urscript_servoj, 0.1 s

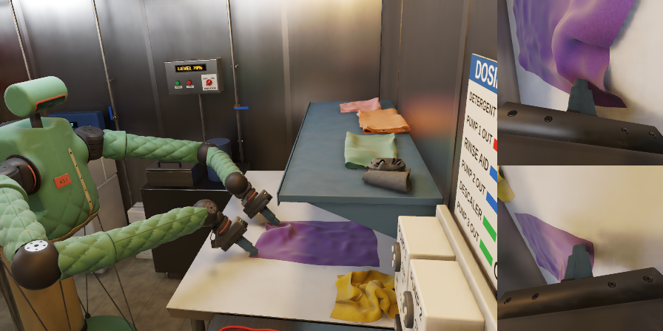R joints 84 40 -93 102 -137 59 -26, 924 -104 916, 69 15 -71, -69 -15 -71, 0. L joints 72 36 -77 97 37 -69 -29, 953 105 916, 71 -5 -70, -70 5 -71, 0. Torso joints 625. Base. Camera 1286 -1214 1646, -29 89 -34, 96 28 -8
servoj([1.4618, 0.6898, -1.6207, 1.7760, -2.3831, 1.0244, -0.4486]) # right
rq_move(255) # right
servoj([1.2565, 0.6205, -1.3353, 1.7004, 0.6414, -1.2097, -0.5063]) # left
rq_move(255) # left
set_torso([0.625])
set_base([0.000, 0.000, 0.0000])

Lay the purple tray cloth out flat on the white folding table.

servoj([1.4568, 0.7058, -1.6192, 1.8172, -2.3933, 1.0438, -0.4300]) # right
servoj([1.2522, 0.6321, -1.3343, 1.7186, 0.6421, -1.2170, -0.5008]) # left
set_base([0.000, 0.000, -0.0001])
